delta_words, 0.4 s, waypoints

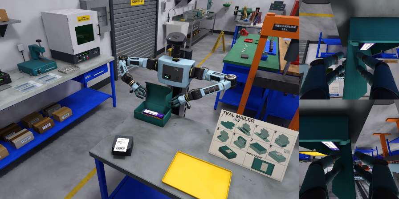R -24 815 1434, 73 57 -37, 45 0 89, 28, tips 19 -24 130, 19 20 130, -19 20 130, -19 -26 130. L 198 814 1321, -73 57 37, -46 0 -89, 26, tips 19 23 129, 19 -20 130, -19 -20 129, -19 26 129. Base. Camera 950, 1 51 86, 100 -2 0

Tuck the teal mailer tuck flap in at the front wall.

R left 65 up 36 away 19 tipnear 10 ccw 11 tipleft 13 open 12t500497500i500508501m500508502r500498502 L right 54 down 1 near 21 tipaway 0 open 13t500505502i500491501m500491502r500502502 B500500500
